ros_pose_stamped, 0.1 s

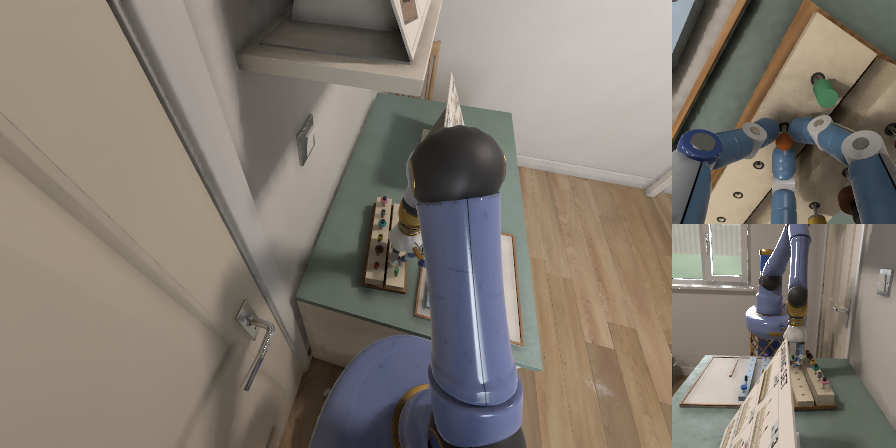R 462 114 60, 0 0 -100, -10 100 0, 11, tips 0 -13 147, 11 6 147, -13 7 146. Base. Camera 11 172 782, 57 17 -80, 28 -96 0
pose: {position: {x: 0.4624, y: 0.1138, z: 0.0598}, orientation: {x: 0.049, y: -0.999, z: -0.001, w: 0.001}}
gripper: {position: 0.0112}
thumb: {thumb_x: 0.0000, thumb_y: -0.0129, thumb_z: 0.1466}
index: {index_x: 0.0113, index_y: 0.0063, index_z: 0.1469}
middle: {middle_x: -0.0130, middle_y: 0.0073, middle_z: 0.1462}
base: {forward: 0.0000, left: 0.0000, turn_left: 0.000}

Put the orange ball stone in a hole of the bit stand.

pose: {position: {x: 0.4625, y: 0.1138, z: 0.0596}, orientation: {x: 0.049, y: -0.999, z: -0.001, w: 0.001}}
gripper: {position: 0.0154}
thumb: {thumb_x: 0.0000, thumb_y: -0.0159, thumb_z: 0.1466}
index: {index_x: 0.0129, index_y: 0.0071, index_z: 0.1468}
middle: {middle_x: -0.0150, middle_y: 0.0083, middle_z: 0.1461}
